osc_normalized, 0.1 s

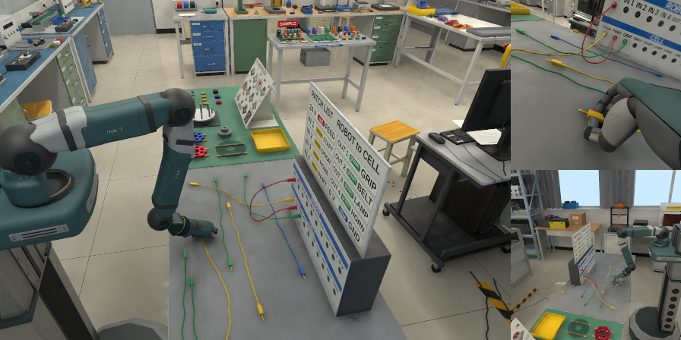R 427 127 -3, 9 38 -92, 98 -22 0, 2, tips 18 34 105, 19 58 107, 6 43 72. Base. Camera 354 -718 889, 24 78 -58, 96 -29 1

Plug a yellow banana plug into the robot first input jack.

[-0.002, -0.001, -0.003, 0.021, -0.010, -0.020, 1.00, 0.000, 0.000, 0.000, 0.000, 0.000, 0.000, 0.000, 0.000, -0.007, 0.000, 0.000, 0.000]
